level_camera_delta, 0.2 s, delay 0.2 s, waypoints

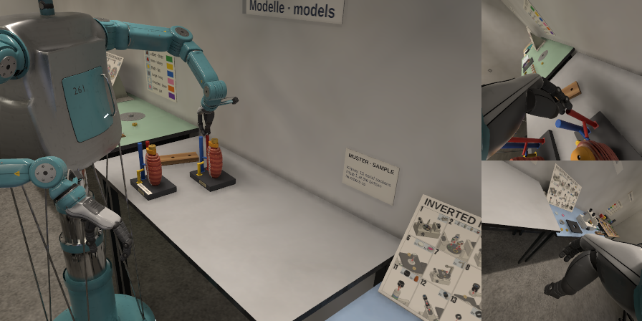R -301 574 777, 1 100 0, 97 -1 -24, 65, tips 15 7 125, 21 87 126, 4 87 125. L -134 566 1543, 0 100 0, 54 0 -84, 0, tips 16 -56 119, 25 -46 123, 5 -50 125. Base. Camera 750, 0 41 91, 100 0 0

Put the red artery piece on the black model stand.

R500500499500500499499t500501500i500499500m500500500 L501487499500500501501t501491495i495508496m500508496 B500500500
